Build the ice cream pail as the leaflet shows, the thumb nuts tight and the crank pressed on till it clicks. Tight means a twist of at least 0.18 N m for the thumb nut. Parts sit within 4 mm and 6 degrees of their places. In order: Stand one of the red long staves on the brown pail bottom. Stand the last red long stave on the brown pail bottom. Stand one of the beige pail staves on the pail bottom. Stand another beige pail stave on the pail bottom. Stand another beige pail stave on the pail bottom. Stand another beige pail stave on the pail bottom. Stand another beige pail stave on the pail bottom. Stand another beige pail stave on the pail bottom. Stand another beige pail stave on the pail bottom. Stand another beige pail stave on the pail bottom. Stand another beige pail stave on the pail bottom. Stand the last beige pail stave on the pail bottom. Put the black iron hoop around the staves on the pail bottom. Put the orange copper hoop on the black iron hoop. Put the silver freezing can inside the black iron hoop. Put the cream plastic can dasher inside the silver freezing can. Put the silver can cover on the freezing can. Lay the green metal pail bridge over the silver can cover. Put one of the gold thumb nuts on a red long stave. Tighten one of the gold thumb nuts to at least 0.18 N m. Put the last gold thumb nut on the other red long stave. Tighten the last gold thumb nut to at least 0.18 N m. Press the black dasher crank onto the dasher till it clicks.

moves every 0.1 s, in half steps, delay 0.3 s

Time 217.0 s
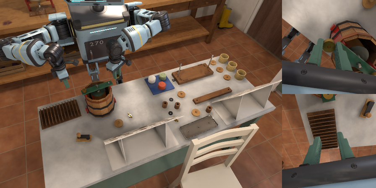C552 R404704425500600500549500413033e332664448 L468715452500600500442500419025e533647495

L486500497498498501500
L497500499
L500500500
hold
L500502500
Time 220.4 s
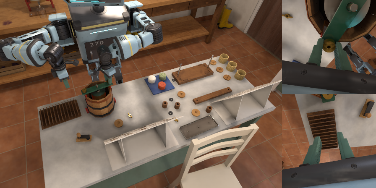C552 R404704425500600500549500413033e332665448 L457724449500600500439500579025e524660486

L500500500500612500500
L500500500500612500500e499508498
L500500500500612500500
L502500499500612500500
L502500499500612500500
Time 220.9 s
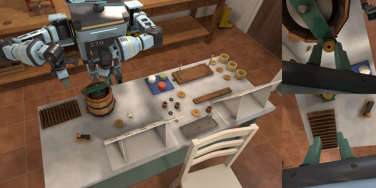C552 R404704425500600500549500413033e332665448 L457724449500600500537500593025e525665486

L502500499500612500500
L500500500500612500500
L500500500500610500500
L500500500500612500500e497502499
L500500500500612500500
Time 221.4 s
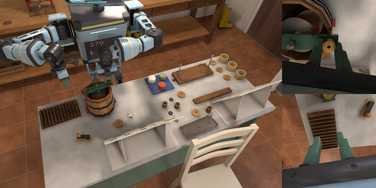C552 R404704425500600500549500413033e332665448 L457724449499600500599501514025e526668485

L500500500500604500500
L500500500500566500500
hold
L500500500500504500500
hold
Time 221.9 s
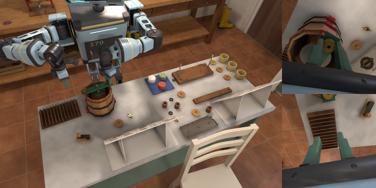C552 R404704425500600500549500413033e332665448 L457724449499600500567500426025e526670485

hold
L500500500500452500514
L500500500500402500509
L500502500500382500500
L500502500500380500500e498486501
L500500500500380500500
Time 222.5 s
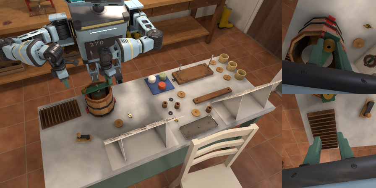C552 R404704425500600500549500413033e332665448 L457724449500600500574500432030e526670485

L500498500500382500500
L500500500500382500500
L500498500500382500500
L500498500500380500500
L500500500500380500500e499482503
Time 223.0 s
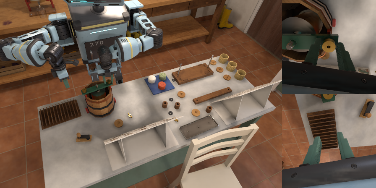C552 R404704425500600500549500413033e332665448 L457724449500600500594500535034e525667485

L500500500498382501500
L500498500498382501500
L500500500500380500500
L500500500500380500500
L498500501500382500500e497480503
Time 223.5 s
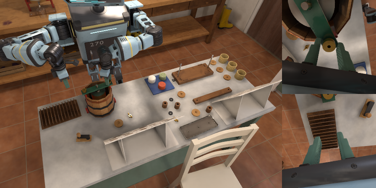C552 R404704425500600500549500413033e332665448 L457724449500600500510500599034e525663486

L498500501500382500500
L500500500500380500500
L500500500500380500500
L500500500500382500500
L500498500500382500500e493476505
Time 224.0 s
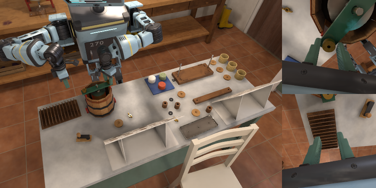C552 R404704425500600500549500413033e332665448 L457724449501600500415501553034e524659486

L500500500500380500500
L500500500500380500500
L500502500500382500500
L499498498500398500466
L500500500500480500500
